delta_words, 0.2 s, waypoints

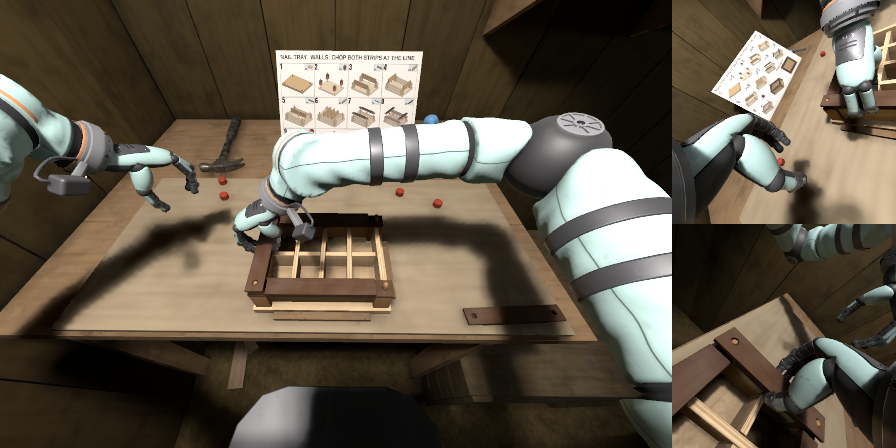R -137 360 243, -1 100 -1, -100 -1 1, 25, tips 12 18 105, 19 55 105, 3 56 105. L -274 281 293, 0 100 0, -51 0 -86, 40, tips 13 -13 105, 18 -66 106, 3 -65 105. Base. Head 1 42. Camera 463, 0 77 63, 100 0 0

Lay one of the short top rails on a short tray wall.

R down 2 close 15t502518495i499488496m500494498 L right 0t500500500 B500500500 E500500
